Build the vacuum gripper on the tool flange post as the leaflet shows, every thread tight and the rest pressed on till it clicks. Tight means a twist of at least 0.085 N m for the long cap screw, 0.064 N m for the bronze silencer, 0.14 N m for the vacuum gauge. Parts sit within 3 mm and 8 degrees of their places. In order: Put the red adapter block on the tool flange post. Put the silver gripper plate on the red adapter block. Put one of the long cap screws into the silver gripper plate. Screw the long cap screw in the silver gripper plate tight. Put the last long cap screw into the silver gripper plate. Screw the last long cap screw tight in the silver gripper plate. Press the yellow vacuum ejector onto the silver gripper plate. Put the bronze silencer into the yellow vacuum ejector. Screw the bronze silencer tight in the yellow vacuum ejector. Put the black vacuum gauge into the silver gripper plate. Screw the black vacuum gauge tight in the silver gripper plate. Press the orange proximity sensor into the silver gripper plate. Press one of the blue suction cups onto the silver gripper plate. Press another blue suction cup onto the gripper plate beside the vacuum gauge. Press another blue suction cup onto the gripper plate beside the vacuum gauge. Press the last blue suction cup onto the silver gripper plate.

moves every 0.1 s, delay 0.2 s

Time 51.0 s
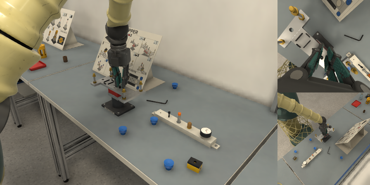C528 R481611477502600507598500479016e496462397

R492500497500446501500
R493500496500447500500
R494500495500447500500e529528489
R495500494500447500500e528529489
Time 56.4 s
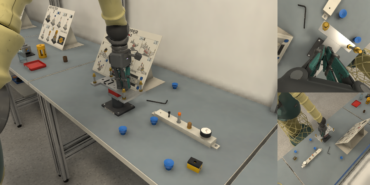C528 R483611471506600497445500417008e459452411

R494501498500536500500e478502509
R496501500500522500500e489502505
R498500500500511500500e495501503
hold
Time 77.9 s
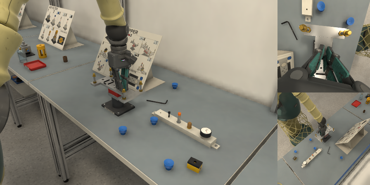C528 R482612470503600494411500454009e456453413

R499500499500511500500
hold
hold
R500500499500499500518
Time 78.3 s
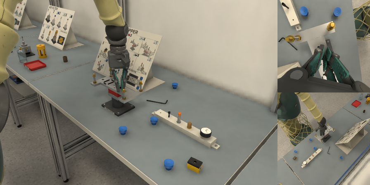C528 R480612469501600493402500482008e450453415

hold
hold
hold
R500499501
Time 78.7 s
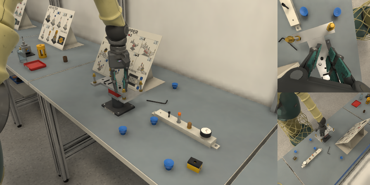C528 R480612469501600493402500482026e450453415

R500496501
R500491500500499500500
R501484499499493500500
R504478498499486500500
R511475496499476500500
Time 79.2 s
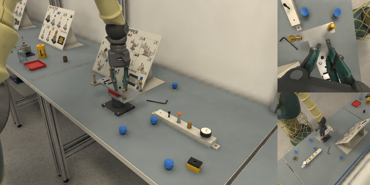C528 R481610469501600493402500481026e449452414

R520476493499467499500e522487474
R528481491498459499500e532491472
R533487490498453499500e539495471
R534492489499451498500e541497471
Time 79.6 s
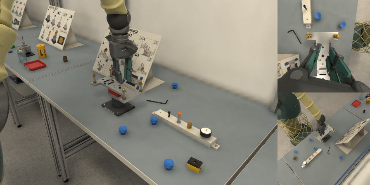C528 R486599467505600493414500448026e454446405

R532494489499451497500e541499470
R531498489499450497500e543503469
R531502490500450497500e545507468
R531505491500451497500e549511465
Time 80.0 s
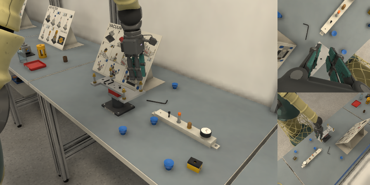C528 R500595463512599497472500404026e473444391

R530507491501451497500
R529510491501452498500
R528512490501454498500e556529457
R526517491502456498500e557536457
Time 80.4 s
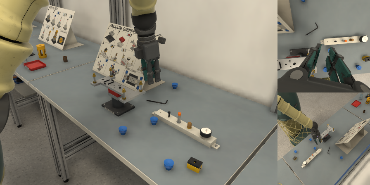C528 R514597458514599508547500412026e495450375

R523522492502458499500e554543460
R519524494502463499500e545543468
R514525495502469499500e536539477
R507523497501478499500e525530488
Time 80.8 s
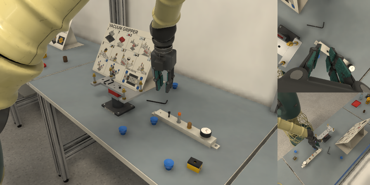C528 R526604454507598518593500462026e520466357

R502521498501486500500e516522496
R499515500501492500500e508513501
R499509500
R499504500
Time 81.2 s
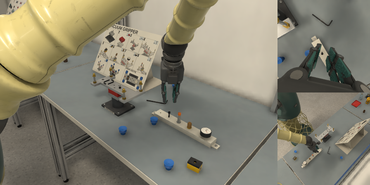C528 R530615453500598521600500497026e532480350

hold
hold
R500500500
hold
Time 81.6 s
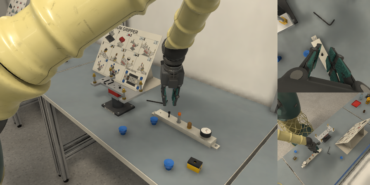C528 R530618453500598521600500500026e533481351

hold
R500503501
R500507501
R501512501
R501516500
R500516500
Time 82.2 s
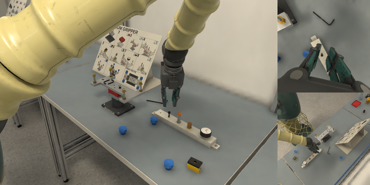C528 R530619453500598521600500500026e533482352

R499512500
R498508500
R499504500e502504502
R500502500
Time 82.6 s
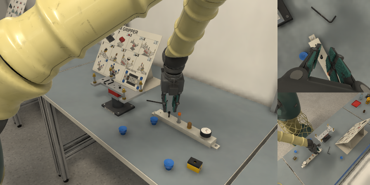C528 R531626453500598521600500500026e534484357

R500501501
hold
hold
hold
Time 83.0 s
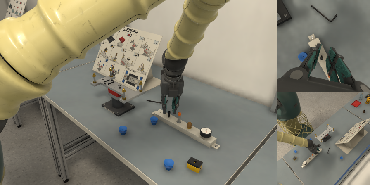C528 R531628453500598521600500500026e534485357

hold
R499500500500500500474
hold
hold
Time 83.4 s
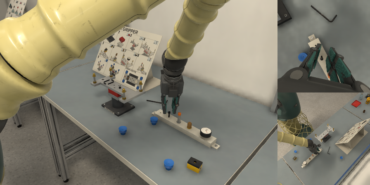C528 R531628453500598521600500500026e534485357

hold
R500497500
R500493500
R499487500
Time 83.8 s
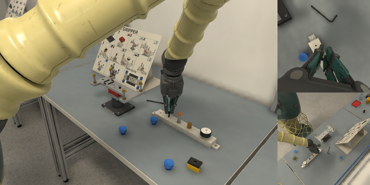C528 R530627453500598521600500500009e534485357

R499481500500499500500
R497475501499495500500e502497480
R496468502499488500500
R492462503500479500500
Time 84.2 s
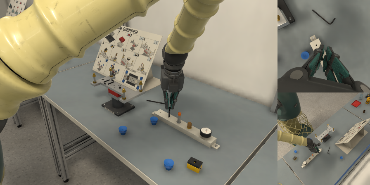C528 R530621453500598521600500501009e534483354

R484457505500471500500
R474456509499464500500e507510483
R465458515499457500500e508513496
R460464519500452501500
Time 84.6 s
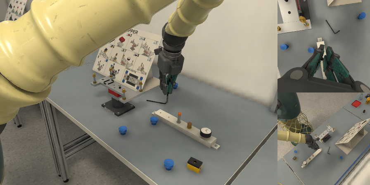C528 R525603455493598520593499537009e536484343

R456471520500450501500
R452477520500450501500
R450482520500450501500e497506538
R450489520500451501500e495507543
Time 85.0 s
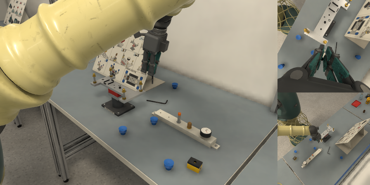C528 R507588463482598509544500590009e537487346

R449496520500453501500e491505548
R451503520500458500500e489505549
R456510517500465500500e489507545
R464517514500472501500e490510539
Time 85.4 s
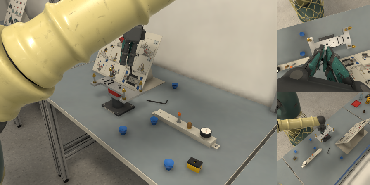C528 R485584472480598494473500596009e534489364

R474523511500478501500e492512533
R484525507501484500500e496513524
R492523504501489500500
R497518501500494500500
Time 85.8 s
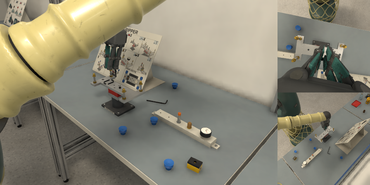C528 R471592477484598486437501577009e530493383

R499512500
R500506500
hold
hold
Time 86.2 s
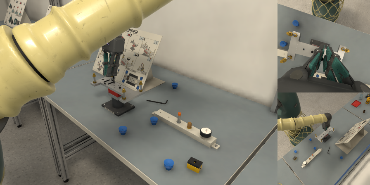C528 R470600478485598485431501572009e529496388

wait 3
R499501500
R499502500
R499504500
R499504500
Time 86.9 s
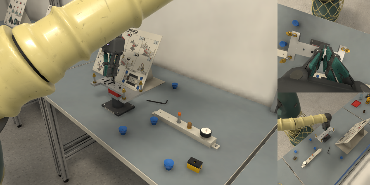C528 R470600478485598485431500572009e529497388

R499504500
R499503500
R500502500
R500501500
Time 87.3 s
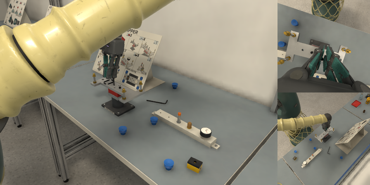C528 R470602478485598485431500572009e529497389

hold
hold
hold
R500503500
R500506500
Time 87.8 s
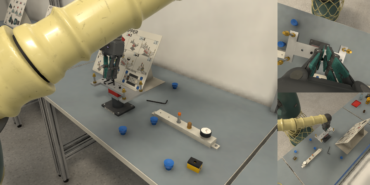C528 R470602478485598485431500572009e529498389

R500510500
R500512500
R500512500
R499511500501500500500
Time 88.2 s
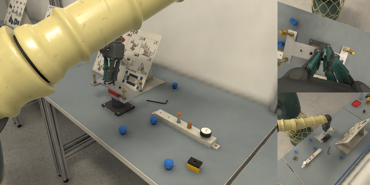C528 R470606478485598485431501572009e529499390

R499508500
R499504500
R499502500
hold
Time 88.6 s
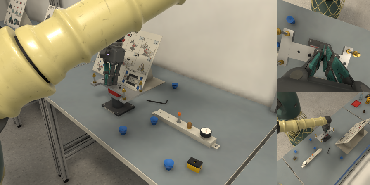C528 R470610478485598486431500572009e529500391

hold
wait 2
R499501501500508501500e502503498
R498501502500518501500
R498501504500531500500
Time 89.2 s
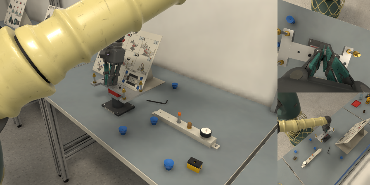C528 R470610478485598486431500572009e529500391

R498501506500543500500e497487494
R498501507500549500500e495483493
R500501508500550500500e489477497
R501501507500549500500e484471499
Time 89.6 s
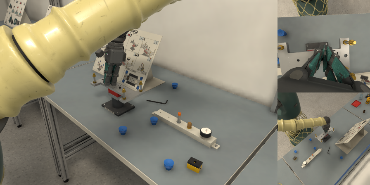C528 R469610479480598494470500595009e529497389

R502500507500549500500e477466503
R503500506499550500500e468461508
R504500506499550499500e459457513
R505501504499549499500e448454519
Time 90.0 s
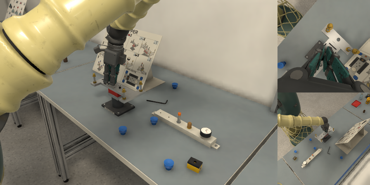C528 R469610482481598510544500590009e523485388

R505501503499549499500e437453524
R506501502499549499500e427457528
R506501501499549499500
R506501499499550499500
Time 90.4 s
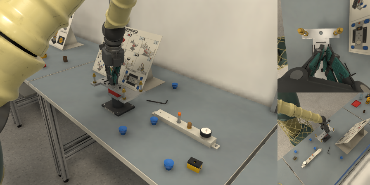C528 R471610484492598520594500534009e501466395

R505501498499552499500
R505500496499554499500
R504500495499554499500
R503500494499554500500e440501523
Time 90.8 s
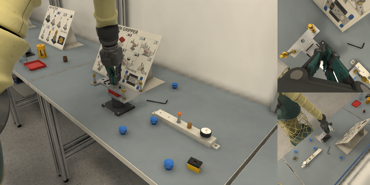C528 R474610484508598520591501459009e468453407

R501500494500551500500e450505520
R500500494500549499500e464506516
R499501494499548500500e482507511
R498501494500547500500e495506508
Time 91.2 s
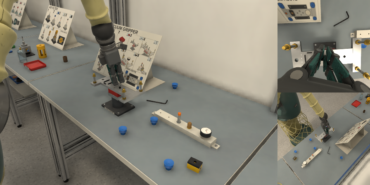C528 R477610482519598507532501405009e442453417

R497501495500547500500e502505506
R496501495500548500500e502506506
R494501496500549500500e505506505
R493501497500549500500e501506506
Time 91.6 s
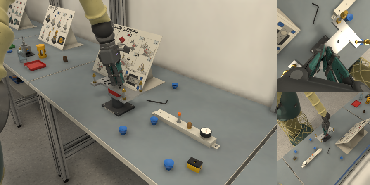C528 R477610479519598492461500408009e437455421

R493501497501545500500e501504504
R494501499501533500500e505503502
R496501500500521500500e504502501
R498500501500510501500e502501501
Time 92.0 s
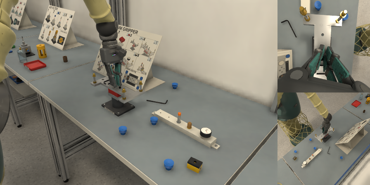C528 R474610477509598481409500458009e438457423

hold
R499500501500500500500
hold
R499500501500499500514
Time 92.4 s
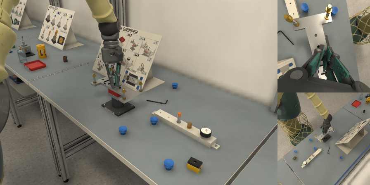C528 R474610477505598480403500476009e439458423

R499500501500499500508
R499500501500497500500
R500500501500491500500
R501499501500481500500
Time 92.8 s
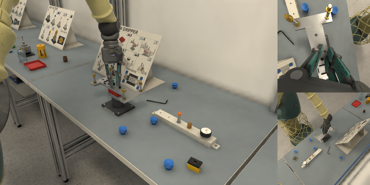C528 R474610477505598480403500476018e439458423

R503498502500466500500e511495493
R505498503500453500500
R505499505500447500500
R504499506500445500500e522494487
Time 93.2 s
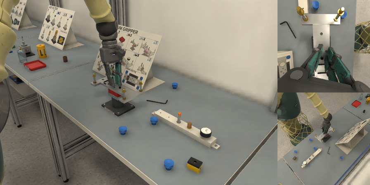C528 R474610478511598482415500448017e441457422

R502499507500445500500e528494485
R501500507500445500500e531495484
R499500507500444500500
R498500507500444500500
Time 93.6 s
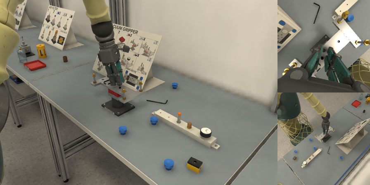C528 R476610480521598496482500402017e451454416

R496499506500445500500e550504478
R495499505500445501500
R495500503500446501500
R494500502500447500500
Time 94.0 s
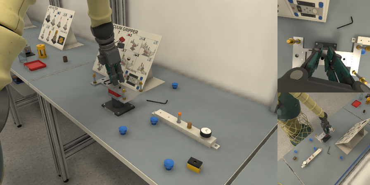C528 R475610483517598513563499422017e469454408

R493500502500451500500e569532473
R494500501500454501500
R495500499500455501500
R495500498501455501500
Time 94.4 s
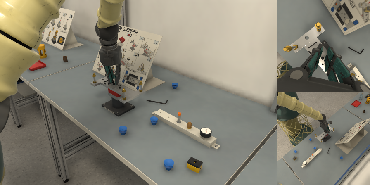C528 R472609484502598520600499492017e498464396

R494500498501455501500e545543482
R495500497500456500500e537542487
R497500496500456500500e529538492
R496500495500455500500e523535495
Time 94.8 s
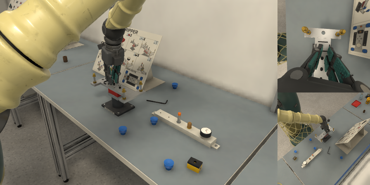C528 R470609484488598517581500558017e520482387

R496501495500454500500e517531499
R498501495500453500500e512528503
R499501494500452501500e509524505
R500501494500451501500e505520508
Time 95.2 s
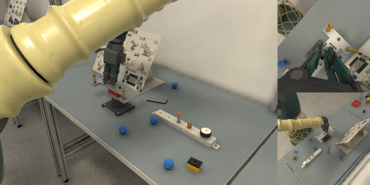C528 R469609481480598506525500597017e531497385

R501500494500450500500e502517510
R503500495500448499500e500514512
R504500495500446500500e498512513
R505501496500445500500e497509512
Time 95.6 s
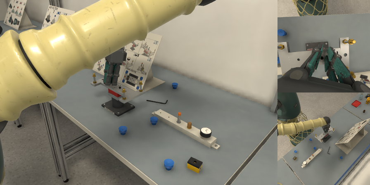C528 R470610479481598490452500588017e534506388

R506501497500446500500e496507511
R506501498500448499500e497505509
R505500499500458499500e498503506
R503500500500472500500e498501504
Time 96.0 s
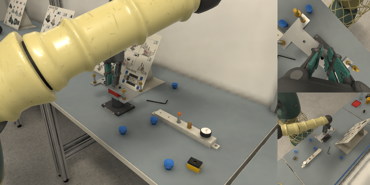C528 R472610477495598480403499523017e533510392

R501500500500485500500
R500500500
hold
R499500501500500500500
